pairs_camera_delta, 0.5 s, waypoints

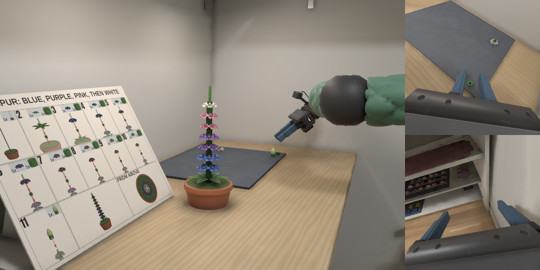R 697 295 1305, -75 45 49, 47 -15 87, 110. L 270 6 1357, -77 63 5, -7 -18 98, 28. Base. Camera 1082, 1 -98 -18

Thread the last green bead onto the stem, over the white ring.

R: position x=+0 y=+0 z=-1 | L: position x=-1 y=+48 z=+10 rotation rx=+0.2 ry=+0.2 rz=+0.1 | base forward=+0 left=+0 turn_left=+0.0
